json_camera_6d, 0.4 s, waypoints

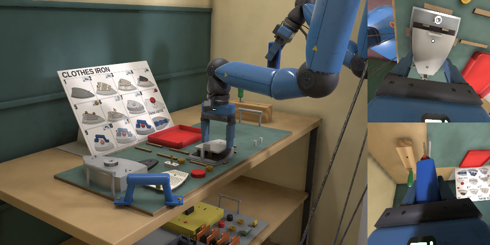R 339 -256 1513, -45 78 44, -44 23 -87, 46. L 106 59 1231, 0 97 25, -81 -15 57, 78. Base. Camera 427, 1 -97 -26
{"right": {"position": [0.339, -0.256, 1.513], "rotation": [0.772, 0.589, -0.241, -0.444, 0.228, -0.866], "gripper": 0.046}, "left": {"position": [0.106, 0.059, 1.231], "rotation": [-0.588, 0.205, -0.783, -0.809, -0.152, 0.568], "gripper": 0.078}, "base": [0.000, 0.000, 0.000]}

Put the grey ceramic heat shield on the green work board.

{"right": {"position": [0.339, -0.257, 1.512], "rotation": [0.772, 0.589, -0.240, -0.444, 0.229, -0.866], "gripper": 0.036}, "left": {"position": [0.107, 0.038, 1.229], "rotation": [-0.588, 0.204, -0.783, -0.809, -0.151, 0.568], "gripper": 0.069}, "base": [0.000, 0.000, 0.000]}
